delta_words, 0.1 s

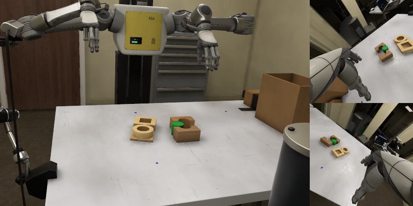R -250 168 1202, 0 100 0, 28 0 -96, 104, tips 9 -10 133, 26 112 135, 7 113 135, -11 43 72. L 226 216 1216, 0 100 0, -28 0 96, 104, tips 9 10 133, 25 -112 135, 6 -113 135, -11 -113 131. Camera 453, 2 32 95, 100 -6 0

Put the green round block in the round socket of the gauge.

R right 4 down 1 near 2 ccw 1 close 1t501504501i500497501m500498500r500500499 L right 0
